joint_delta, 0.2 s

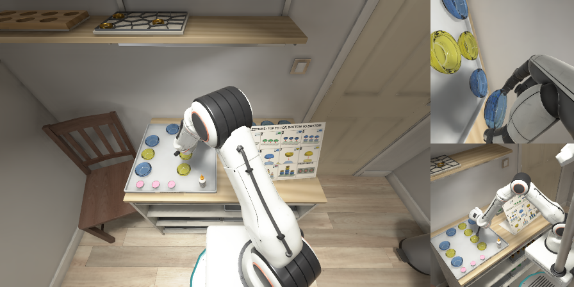R joints -34 40 108 -125 56 85, 704 194 99, 39 -58 -72, 92 33 23, 55, tips 22 14 176, 21 116 178, 9 63 90, -14 60 80, -31 59 73. Torso joints 586. Base. Head 0 50. Camera 19 158 828, 64 0 -77, 0 -100 0

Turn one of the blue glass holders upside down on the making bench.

R494510482535555518485t500512500i501487499m500500500r500500500l501499501 B500500500
